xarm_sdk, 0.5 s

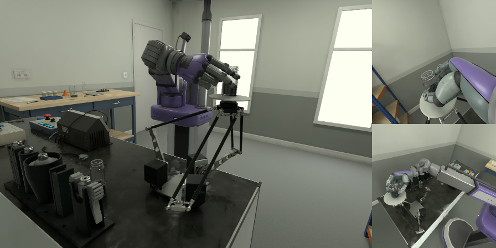R 612 582 374, -51 73 -45, 75 64 19, 38, tips 19 19 122, 22 74 123, 0 70 125, -8 28 66, -17 31 57. Camera 1115 765 400, -82 -50 -27, -53 85 4
arm.set_servo_cartesian([611.9, 582.3, 373.9, 156.7, -60.7, 151.0])
arm.set_gripper_position(343)
arm.move_thumb(19.3, 19.2, 121.9)
arm.move_index(21.7, 74.0, 122.8)
arm.move_middle(0.5, 69.6, 125.3)
arm.move_ring(-7.8, 28.5, 65.9)
arm.move_little(-16.8, 31.2, 57.0)

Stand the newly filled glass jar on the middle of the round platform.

arm.set_servo_cartesian([612.1, 582.5, 373.7, 156.7, -60.7, 151.0])
arm.set_gripper_position(642)
arm.move_thumb(15.3, 5.1, 122.1)
arm.move_index(23.4, 92.6, 121.9)
arm.move_middle(6.0, 89.1, 122.7)
arm.move_ring(-8.8, 30.3, 75.9)
arm.move_little(-17.8, 32.0, 67.6)
